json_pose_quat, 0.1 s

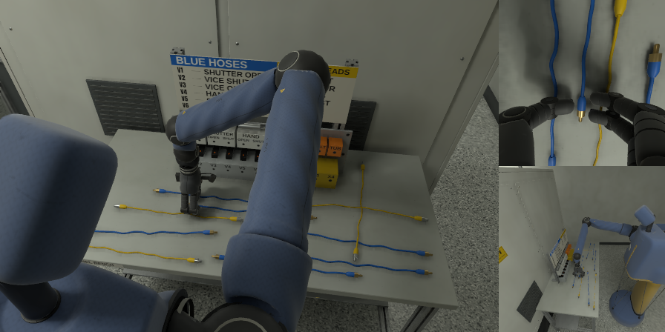R 727 43 14, 0 0 -100, -100 -2 0, 22, tips 0 -23 158, 15 22 160, -15 22 160. Base. Camera -105 -270 1073, 70 10 -71, 14 -99 0
{"arm": {"position": [0.727, 0.043, 0.014], "rotation": [0.002, 0.716, -0.698, 0.000], "gripper": 0.022, "thumb": [0.000, -0.023, 0.158], "index": [0.015, 0.022, 0.160], "middle": [-0.015, 0.022, 0.160]}, "base": [0.000, 0.000, 0.000]}

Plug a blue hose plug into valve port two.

{"arm": {"position": [0.727, 0.042, 0.012]}}
